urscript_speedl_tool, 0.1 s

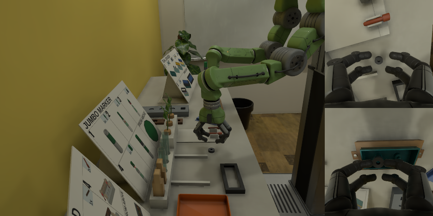R 237 487 1260, -7 100 1, -12 0 -99, 20, tips 18 -19 131, 18 17 131, -18 14 130, -18 -13 130. L 157 486 815, 3 100 7, 91 0 -41, 35, tips 18 28 131, 18 -23 130, -18 -23 130, -18 23 130. Base. Camera 526, -3 38 92, 100 8 0

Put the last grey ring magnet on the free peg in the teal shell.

speedl(in_tool([0.000, 0.000, 0.000, 0.00, 0.00, 0.00]), a=5) # right
rq_move(245) # right
set_thumb([0.000, 0.000, 0.000]) # right
set_index([0.000, 0.000, 0.000]) # right
set_middle([0.000, 0.000, 0.000]) # right
set_ring([0.000, 0.000, 0.000]) # right
speedl(in_tool([0.006, -0.003, 0.000, 0.00, 0.00, 0.00]), a=5) # left
rq_move(185) # left
set_thumb([0.000, -0.011, -0.010]) # left
set_index([0.000, 0.000, 0.000]) # left
set_middle([0.000, 0.000, 0.000]) # left
set_ring([0.000, 0.000, 0.000]) # left
set_base([0.000, 0.000, 0.00])
